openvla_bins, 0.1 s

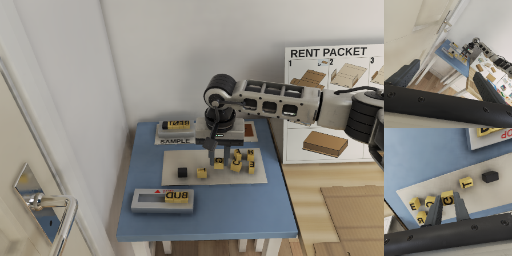R 69 81 812, 4 75 66, -100 -3 9, 23. L -86 326 150, -12 -40 91, 88 -46 -9, 110. Camera 648, -4 -75 -66

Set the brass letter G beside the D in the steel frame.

123 128 119 129 141 139 40 128 128 128 128 128 128 255
